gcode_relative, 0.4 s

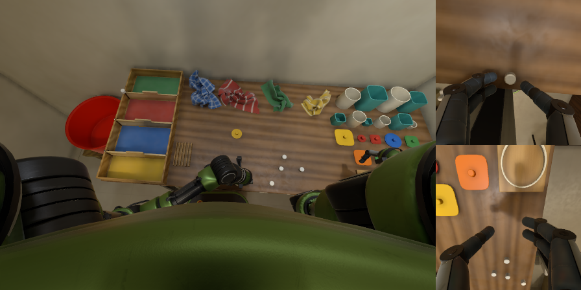R 259 -611 126, 0 0 -100, -100 -2 0, 45, tips 0 -32 146, 12 30 147, -12 30 147. L 217 -88 41, 1 1 -100, -7 -100 -1, 38, tips 0 28 146, 12 -27 147, -12 -27 147. Base. Head 0 69. Camera 87 -2 837, 36 0 -93, 0 -100 0

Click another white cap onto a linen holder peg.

T1 G91 G1 X0.0 Y0.0 Z0.0 A0.0 B0.0 C0.0 S45.1
T2 G91 G1 X-0.4 Y-0.4 Z-12.2 A0.0 B0.0 C0.0 S37.8
